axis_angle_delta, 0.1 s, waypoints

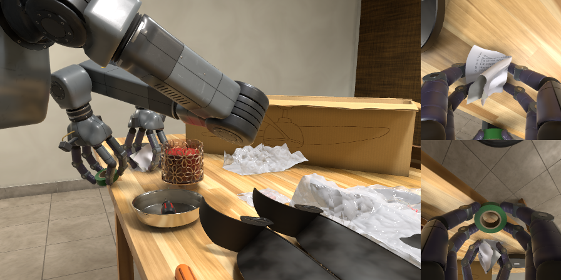R 362 -37 28, 35 -7 -93, 1 100 -6, 35, tips 23 -27 176, 22 27 175, -22 31 175, -22 -32 175. L 541 -57 19, 0 -1 -100, -18 -98 1, 52, tips 22 36 176, 22 -35 176, -22 -36 175, -22 35 175. Camera -379 -660 296, 91 38 -18, 39 -92 0

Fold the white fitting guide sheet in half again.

right position: 0.0 0.0 0.0; rotation: 0.23 0.97 -0.08 0.8; gripper: 1.9; thumb: -0.1 1.4 -0.5; index: 0.0 -2.0 -0.6; middle: 0.0 -2.2 -0.6; ring: 0.0 2.2 -0.6
left position: 0.0 0.1 0.3; gripper: 5.4; thumb: 0.0 0.2 0.1; index: 0.0 -0.2 0.0; middle: 0.0 -0.2 0.1; ring: 0.0 0.2 0.1
